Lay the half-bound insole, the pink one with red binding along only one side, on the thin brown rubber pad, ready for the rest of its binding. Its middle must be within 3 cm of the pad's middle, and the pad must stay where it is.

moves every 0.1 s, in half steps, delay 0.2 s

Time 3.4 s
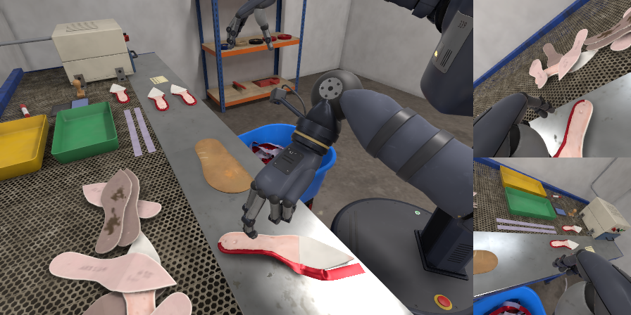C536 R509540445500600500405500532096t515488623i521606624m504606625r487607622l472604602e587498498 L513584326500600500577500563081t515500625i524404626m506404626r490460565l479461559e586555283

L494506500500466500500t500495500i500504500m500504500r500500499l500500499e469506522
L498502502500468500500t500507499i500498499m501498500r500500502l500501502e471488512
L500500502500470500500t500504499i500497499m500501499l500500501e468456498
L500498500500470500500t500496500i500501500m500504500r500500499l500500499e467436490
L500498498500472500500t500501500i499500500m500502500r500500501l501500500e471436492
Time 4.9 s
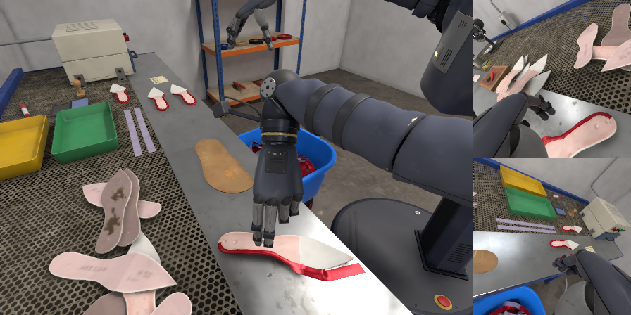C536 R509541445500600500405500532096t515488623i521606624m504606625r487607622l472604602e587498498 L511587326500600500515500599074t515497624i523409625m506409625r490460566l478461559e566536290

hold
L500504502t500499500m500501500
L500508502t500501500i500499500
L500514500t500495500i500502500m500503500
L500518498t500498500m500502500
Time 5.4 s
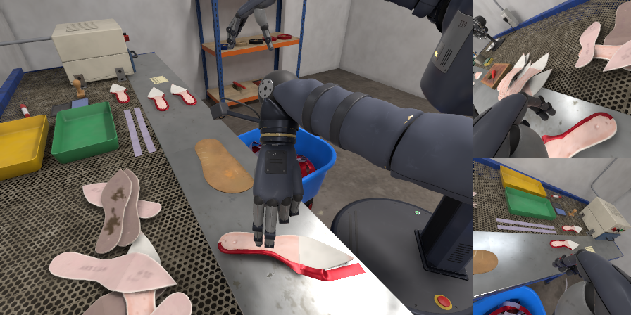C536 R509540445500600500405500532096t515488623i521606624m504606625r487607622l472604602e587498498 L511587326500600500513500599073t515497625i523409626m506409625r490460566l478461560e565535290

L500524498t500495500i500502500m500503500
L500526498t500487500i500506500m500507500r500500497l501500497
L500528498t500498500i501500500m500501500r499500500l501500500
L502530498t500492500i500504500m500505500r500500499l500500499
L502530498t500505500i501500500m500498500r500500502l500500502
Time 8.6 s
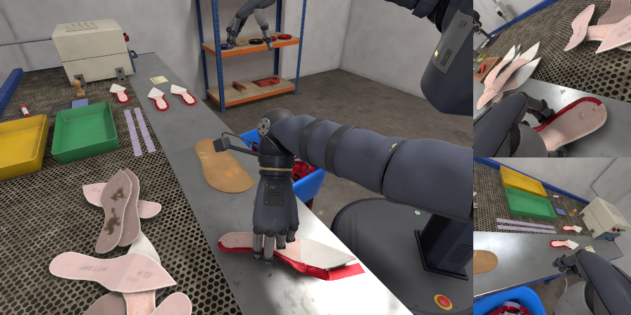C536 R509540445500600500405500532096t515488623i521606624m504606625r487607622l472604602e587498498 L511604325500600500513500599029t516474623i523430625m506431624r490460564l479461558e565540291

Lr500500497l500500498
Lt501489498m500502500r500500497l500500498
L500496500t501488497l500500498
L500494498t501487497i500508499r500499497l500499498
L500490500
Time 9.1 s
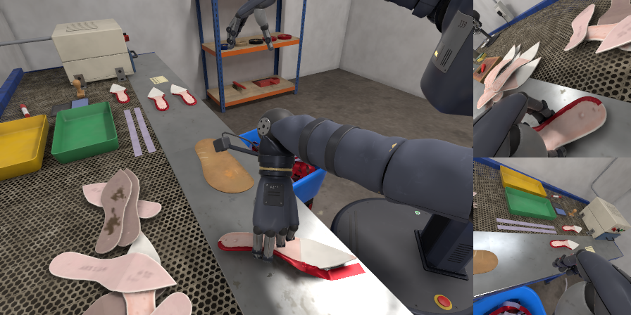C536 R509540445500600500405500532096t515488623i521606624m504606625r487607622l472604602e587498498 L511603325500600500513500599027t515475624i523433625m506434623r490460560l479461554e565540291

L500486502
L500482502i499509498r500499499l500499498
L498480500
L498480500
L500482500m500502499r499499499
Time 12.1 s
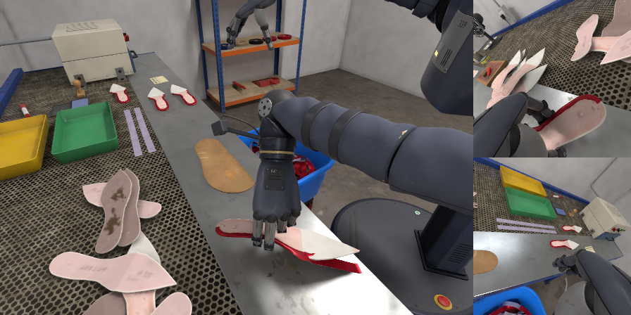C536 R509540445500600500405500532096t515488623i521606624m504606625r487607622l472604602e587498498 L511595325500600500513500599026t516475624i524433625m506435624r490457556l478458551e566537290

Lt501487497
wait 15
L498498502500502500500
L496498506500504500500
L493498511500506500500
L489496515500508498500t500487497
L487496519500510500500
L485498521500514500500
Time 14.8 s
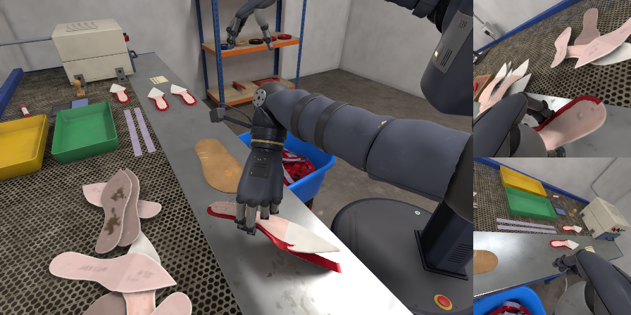C536 R509540445500600500405500532096t515488623i521606624m504606625r487607622l472604602e587498498 L504594334500600500530500595026t514475624i524434625m506435624r490457556l478458551e561538294

L475496542500522500500
L475498544500522502500
L477500548500524502500
L477500550500526500500
L475500550500526500500
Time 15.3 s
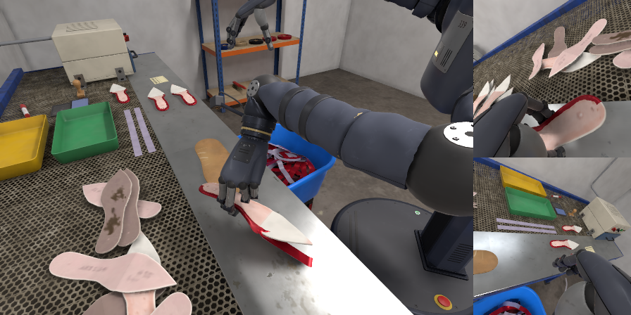C536 R509540445500600500405500532096t515488623i521606624m504606625r487607622l472604602e587498498 L497593345500600500549500587026t514475624i524434625m506435624r490457556l478458551e556539300

L475502552500524500500t503487497
L477502552500524502500
L479502551500524502500
L479502551500524500500e482498529
L479504553500522500500e480498533
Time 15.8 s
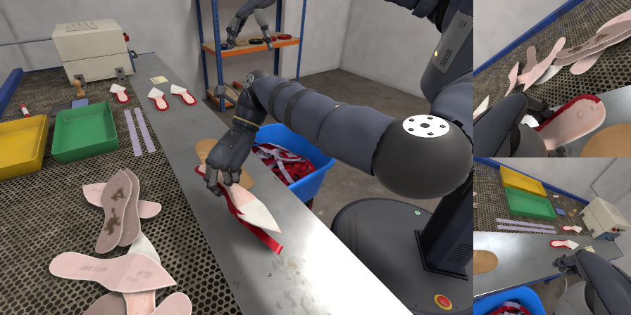C536 R509540445500600500405500532096t515488623i521606624m504606625r487607622l472604602e587498498 L491594359500600500569500573026t515475624i524434625m506435624r490457556l478458551e551541308

L482506555500520500500e482502533
L485506553500520500500
L487504551502518502500
L489504551502516502500
L491506553500514500500
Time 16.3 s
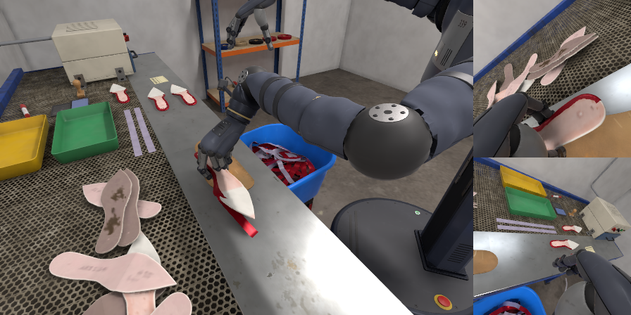C536 R509541445500600500405500532096t515488623i521606624m504606625r487607622l472604602e587498498 L486595374500600500582500558026t515475624i524434625m506435624r490457556l478458551e546541317

L491506551500512500500
L491506547500510500500t501487497
L491508545500506502500
L493508545500504502500
L497508542e488498537
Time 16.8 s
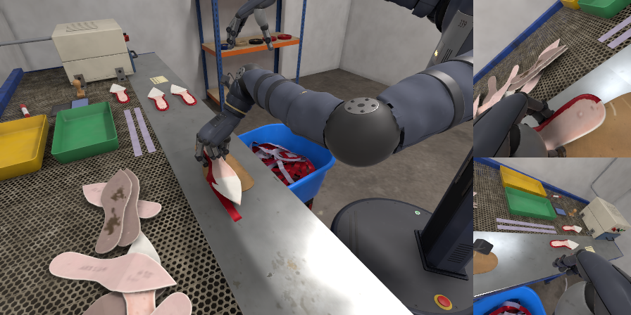C536 R509540445500600500405500532096t515488623i521606624m504606625r487607622l472604602e587498498 L483597387500600500588500548026t515475624i524434625m506435624r490457556l478458551e543543326

L498506538e490498535
L498506534
L500508530
L500508526
L499506522
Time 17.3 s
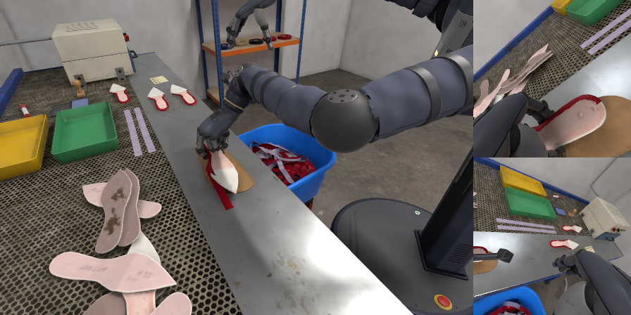C536 R509540445500600500405500532096t515488623i521606624m504606625r487607622l472604602e587498498 L482599398500600500588500547026t515475624i524434625m506435624r490457556l478458551e540544336

L501504520
L501504516
L501504512
L501502508
hold
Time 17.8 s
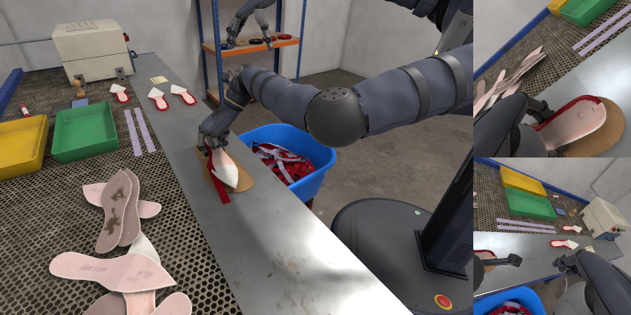C536 R509540445500600500405500532096t515488623i521606624m504606625r487607622l472604602e587498498 L482601403500600500588500547026t515475624i524434625m506435624r490457556l478458551e540546342

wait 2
L500502500
L500504502
hold
L500502500t502489498i499506499m501501499
Lt502491498i499505499
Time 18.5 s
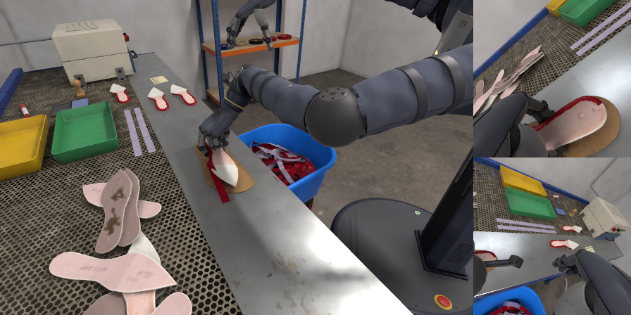C536 R509540445500600500405500532096t515488623i521606624m504606625r487607622l472604602e587498498 L482602404500600500588500547025t514475624i524434625m506435624r490457556l478458551e540546343

Lt502494499i499504500m501500500
Lt500498500i500502500m499500501
Lt500501500i501500500m499499501
Lt500502500i500499499m499498500
Lt500503500i500497500m500496500
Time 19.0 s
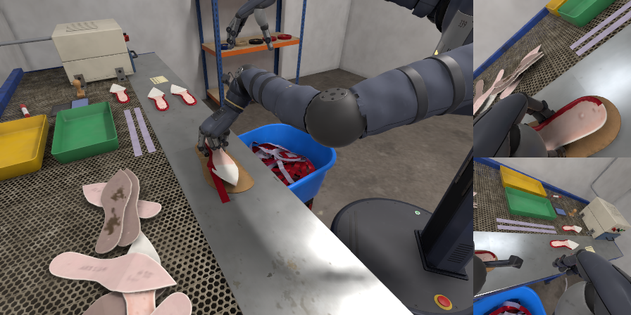C536 R509540445500600500405500532096t515488623i521606624m504606625r487607622l472604602e587498498 L482602404500600500588500547028t514476624i524432625m506435624r490457556l478458551e540546343

Li500498500
hold
Lt500500499
Lt500502500i500497500m500497500r500500501
Lt501502500i500496500m500495501r500501502l500501501
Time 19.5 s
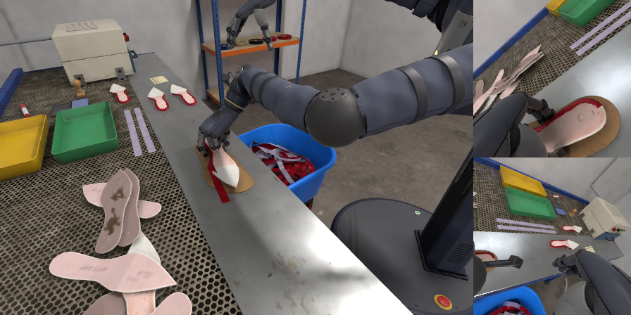C536 R509540445500600500405500532096t515488623i521606624m504606625r487607622l472604602e587498498 L482602404500600500588500547034t514479624i524430625m506431624r490457556l478458551e540546343

Li500496500m500495501r500502506l500502503
Lr500501504l500502505
Lt500503500i499496500m500496500r500502504l501503505
Lt500503500r500502504l501501505
Lm500497500l501501504
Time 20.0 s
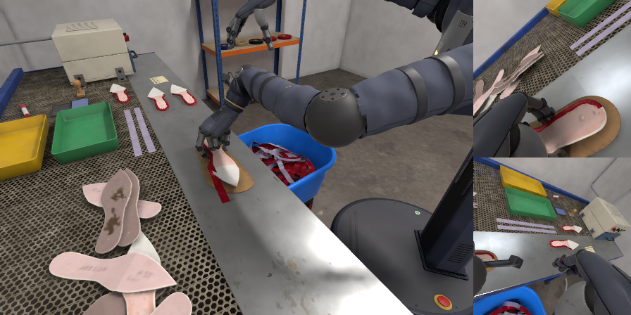C536 R509540445500600500405500532096t515488623i521606624m504606625r487607622l472604602e587498498 L482602404500600500588500547040t515481624i524426625m506426625r490459560l478460554e540546343

Li500499500r500500502l501500502
Lt500504500i500497500m500497500r500500502l501500502
Lt500503500
Lr500499502
Lr500499501
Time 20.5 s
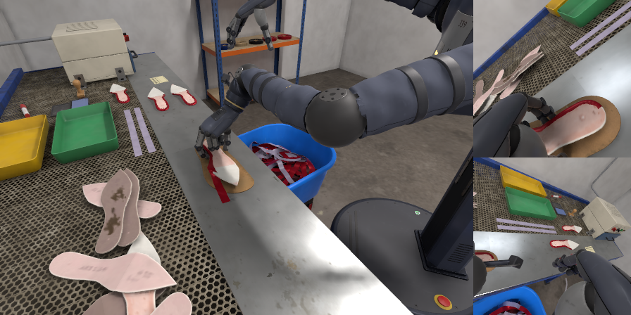C536 R509540445500600500405500532096t515488623i521606624m504606625r487607622l472604602e587498498 L482602404500600500588500547049t515485624i523421625m506421625r490461565l479461559e540546343

Lt500503500i500497500m500497500
hold
hold
hold
Lt501503500i500497500m500497500
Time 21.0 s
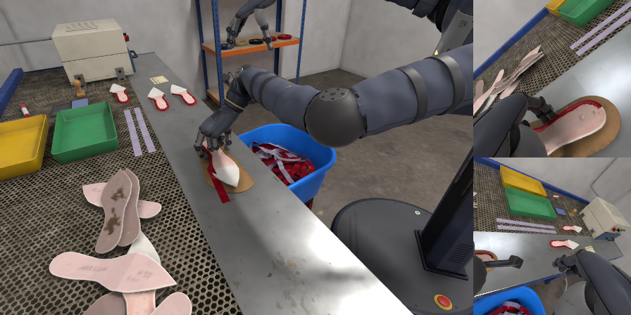C536 R509540445500600500405500532096t515488623i521606624m504606625r487607622l472604602e587498498 L482602404500600500588500547056t514488624i523418625m506418625r490460566l479461560e540546343

hold
hold
hold
Lt500504500i500497500m500497500
hold
hold
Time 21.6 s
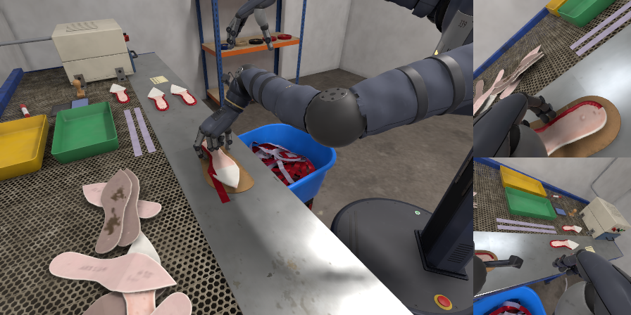C536 R509540445500600500405500532096t515488623i521606624m504606625r487607622l472604602e587498498 L482602404500600500588500547062t515491624i523415625m506415625r490460566l479461560e540546343

Lt500501500
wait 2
Lt500504500i500496500m500496500
hold
Lt500503500
hold
L500498500t500503500i500497500m500497500
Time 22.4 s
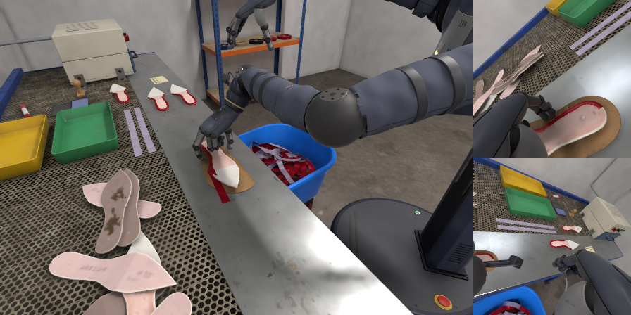C536 R509540445500600500405500532096t515488623i521606624m504606625r487607622l472604602e587498498 L482602404500600500588500547075t515498624i524408625m506408625r490460566l479461560e540546343

L500496500
L500494500t500505500i500495500m500495500
L500490500t500504500i500496500m500496500
L500484500t500506500i500494500m500494500
L500480500t500504500
L504476496t500505499m500494500
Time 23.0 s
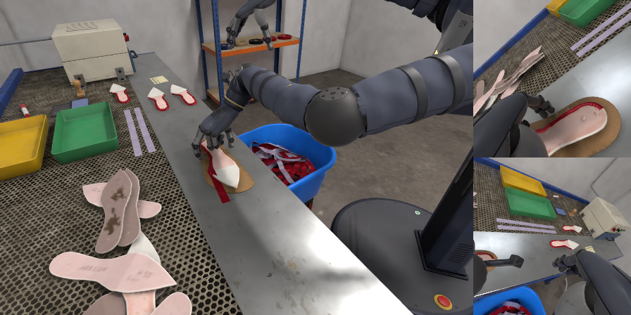C536 R509540445500600500405500532096t515488623i521606624m504606625r487607622l472604602e587498498 L482601404500600500588500547085t515503624i524403625m506403625r490460566l479461560e539546343

L505474488t500503500i500497500
L509472479t500505499i500495499m500495500
L512470471
L516468463e503482460
L521466455500500498500m500499500e507478449
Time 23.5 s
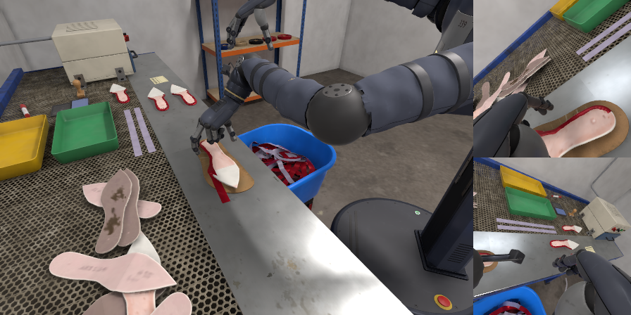C536 R509540445500600500405500532096t515488623i521606624m504606625r487607622l472604602e587498498 L483594402500600500588500547096t515510624i524396625m506396625r490460566l479461560e539543339

L523464446e510480445
L524464440e514482443
L526466436
L526466432
L527468430
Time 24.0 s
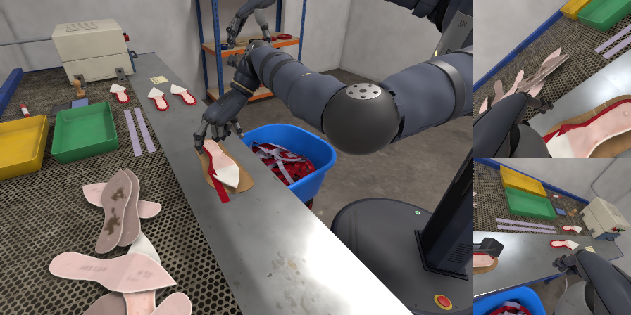C536 R509540445500600500405500532096t515488623i521606624m504606625r487607622l472604602e587498499 L489585388500600500588500547096t515512623i524396625m506394625r490460566l479461560e542538325

L529470430
L531472430
L530472434
L530474436
L528476440
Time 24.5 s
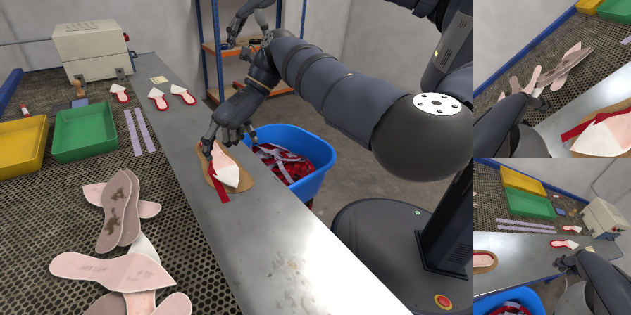C536 R509540445500600500405500532096t515488623i521606624m504606625r487607622l472604602e587498499 L497576369500600500588500547096t515512623i524396625m506394625r490460566l479461560e551534306

L526482444
L523486448
L519490455
L516496463
L512498473
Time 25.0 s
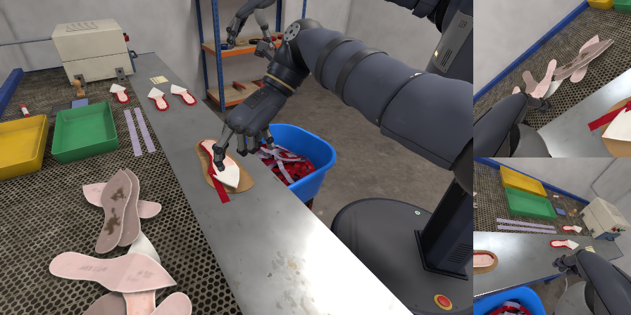C536 R509540445500600500405500532096t515488623i521606624m504606625r487607622l472604602e587498499 L504570353500600500588500547096t515512623i524396625m506394625r490460566l479461560e562530292

L509498481
L505498490
hold
L500500500
hold
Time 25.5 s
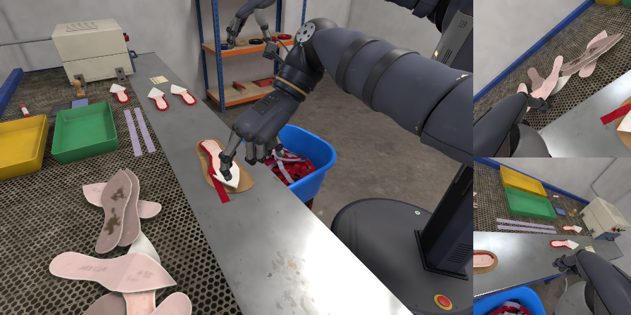C536 R509540445500600500405500532096t515488623i521606624m504606625r487607622l472604602e587498498 L507569346500600500588500547096t515512623i524396625m506394625r490460566l479461560e568529287

hold
hold
hold
hold
hold
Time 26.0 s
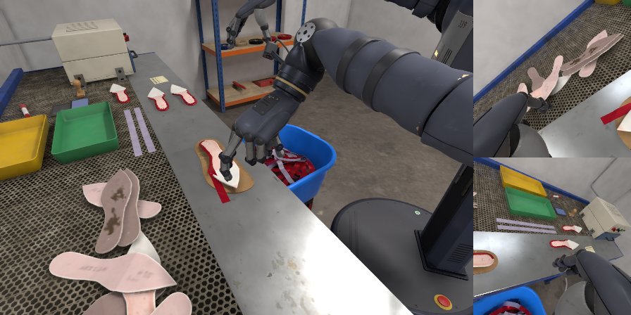C536 R509540445500600500405500532096t515488623i521606624m504606625r487607622l472604602e587498498 L507569346500600500588500547096t515512623i524396625m506394625r490460566l479461560e568529287

hold
hold
hold
hold
hold
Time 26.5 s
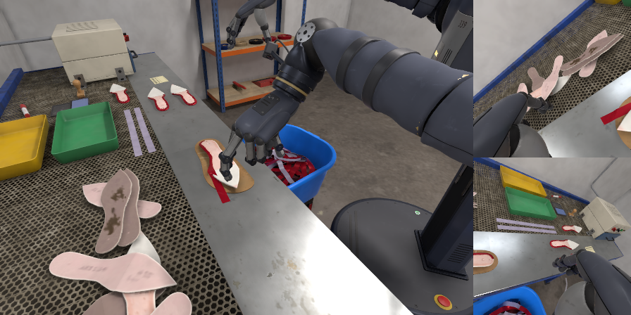C536 R509540445500600500405500532096t515488623i521606624m504606625r487607622l472604602e587498498 L507569346500600500588500547096t515512623i524396625m506394625r490460566l479461560e568529287

done
